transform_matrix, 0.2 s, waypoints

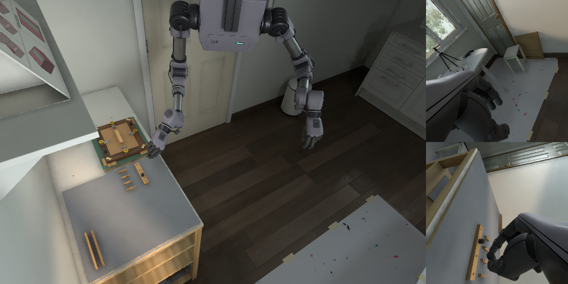R 407 -370 90, 22 -67 -71, 98 14 17, 2, tips 15 34 125, 21 58 126, 5 44 66, -12 42 59, -27 39 54. L 402 401 202, 1 -1 -100, -100 1 -1, 34, tips 15 -23 124, 23 -71 125, 5 -71 125, -11 -40 66, -27 -38 60. Base. Camera 1274 -168 1142, -67 9 -73, 4 100 8
right matrix: 0.018 0.975 0.221 0.407 0.731 0.138 -0.668 -0.370 -0.682 0.173 -0.711 0.090; gripper: 0.002; thumb: 0.015 0.034 0.125; index: 0.021 0.058 0.126; middle: 0.005 0.044 0.066; ring: -0.012 0.042 0.059; little: -0.027 0.039 0.054
left matrix: -0.006 -1.000 0.005 0.402 -1.000 0.006 -0.007 0.401 0.007 -0.005 -1.000 0.202; gripper: 0.034; thumb: 0.015 -0.023 0.124; index: 0.023 -0.071 0.125; middle: 0.005 -0.071 0.125; ring: -0.011 -0.040 0.066; little: -0.027 -0.038 0.060
base: 0.000 0.000 0.000

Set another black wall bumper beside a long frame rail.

right matrix: 0.018 0.975 0.221 0.407 0.731 0.138 -0.668 -0.370 -0.682 0.173 -0.710 0.090; gripper: 0.000; thumb: 0.016 0.040 0.123; index: 0.021 0.052 0.124; ring: -0.011 0.041 0.059
left middle: 0.005 -0.071 0.124; little: -0.027 -0.038 0.059
base: -0.003 -0.006 -0.018
